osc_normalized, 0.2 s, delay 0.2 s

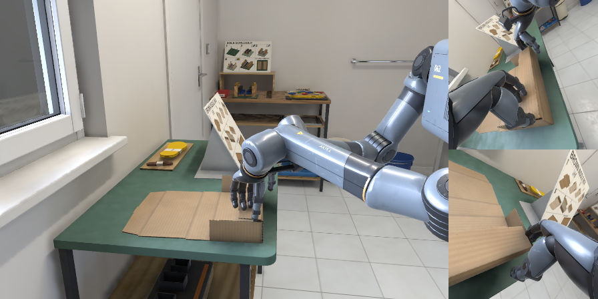R 562 -150 52, 1 -1 -100, 70 -72 1, 61, tips 17 8 123, 27 84 124, 6 88 125, -16 85 121. L 579 98 80, 4 -3 -100, -37 93 -4, 39, tips 19 -15 124, 26 -74 123, 6 -67 123, -15 -77 121. Base. Camera 515 919 489, 15 -94 -29, -99 -16 -1

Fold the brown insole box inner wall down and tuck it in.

[0.003, 0.000, 0.000, -0.004, -0.005, 0.002, 0.09, 0.000, 0.000, 0.000, 0.000, 0.000, 0.000, 0.000, 0.000, 0.000, 0.000, 0.000, 0.000, 0.004, -0.003, 0.005, 0.034, 0.000, -0.008, 0.47, 0.000, 0.000, 0.000, 0.000, -0.009, 0.004, 0.000, -0.039, 0.006, 0.000, 0.000, 0.000, 0.000, 0.000, 0.000]
